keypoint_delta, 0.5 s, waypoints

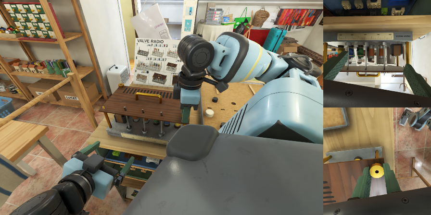R 79 315 332, 0 100 0, -9 0 -100, 25. L -148 372 226, 21 45 87, -92 -20 33, 110. Base. Head -55 40. Camera 1326, 0 64 77, 100 0 0

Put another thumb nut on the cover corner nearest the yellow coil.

R500506500500500493501500507 L500500500 B500500500 E500500
